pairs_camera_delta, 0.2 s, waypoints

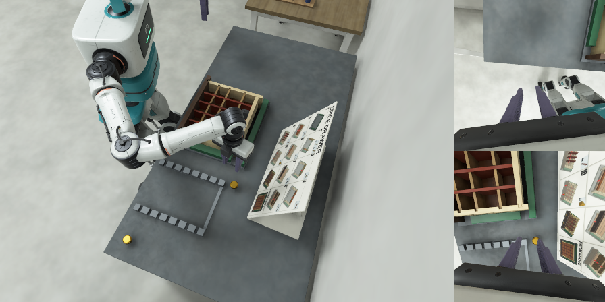R 17 46 1014, 0 50 86, 82 49 -28, 42. L -101 -634 1326, 0 51 86, -13 85 -50, 34. Base. Camera 1021, 0 -51 -86

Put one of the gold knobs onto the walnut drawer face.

R: position x=+5 y=+22 z=-3 rotation rx=-0.5 ry=-4.2 rz=-7.1 grip=+4 | L: position x=+0 y=+0 z=+1 | base forward=+0 left=+0 turn_left=+0.0
